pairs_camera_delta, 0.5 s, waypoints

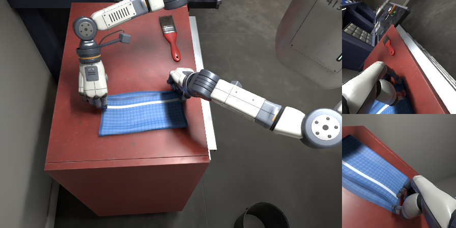R -204 -41 815, -4 48 87, 14 87 -47, 9, tips 15 29 124, 15 64 126, 6 44 75, -10 40 67, -21 39 60. L 31 -64 845, -27 49 83, 14 87 -47, 9, tips 15 -30 124, 16 -63 125, 7 -43 74, -10 -40 66, -21 -39 60. Camera 721, 6 -48 -87

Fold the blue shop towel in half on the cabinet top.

R: position x=+0 y=+3 z=+6 rotation rx=+0.0 ry=-0.1 rz=+0.0 grip=+1 thumb thumb_x=+0 thumb_y=+1 thumb_z=-1 index index_x=+0 index_y=-1 index_z=+0 middle middle_x=-1 middle_y=+0 middle_z=+0 ring ring_x=+0 ring_y=+0 ring_z=+0 little little_x=+0 little_y=+0 little_z=-1 | L: position x=-1 y=+2 z=+2 rotation rx=-0.1 ry=+0.1 rz=+0.0 grip=+1 thumb thumb_x=+0 thumb_y=+0 thumb_z=+0 index index_x=-1 index_y=+0 index_z=+0 middle middle_x=+0 middle_y=+0 middle_z=+0 ring ring_x=-1 ring_y=+0 ring_z=+0 little little_x=+0 little_y=+0 little_z=+1
